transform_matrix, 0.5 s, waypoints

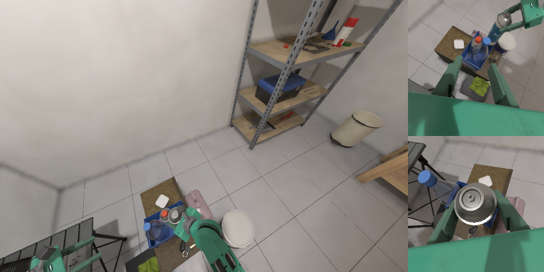R 406 141 298, 37 65 -67, 86 -51 -1, 67. L 286 379 424, 52 -49 -70, -68 -73 0, 52. Base. Head 0 50. Camera 277 1 1041, 64 0 -77, 0 -100 0
right matrix: 0.341 0.863 0.373 0.406 0.572 -0.505 0.646 0.141 0.746 -0.007 -0.666 0.298; gripper: 0.067
left matrix: 0.512 -0.683 0.521 0.286 -0.479 -0.730 -0.487 0.379 0.713 0.000 -0.701 0.424; gripper: 0.052
base: 0.000 0.000 0.000
head: 0.002 0.871

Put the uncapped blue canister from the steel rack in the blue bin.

right matrix: 0.335 0.862 0.380 0.413 0.572 -0.506 0.645 0.152 0.749 0.001 -0.663 0.201; gripper: 0.058
left matrix: 0.510 -0.684 0.521 0.286 -0.480 -0.729 -0.488 0.378 0.713 -0.001 -0.701 0.424
head: 0.003 0.872
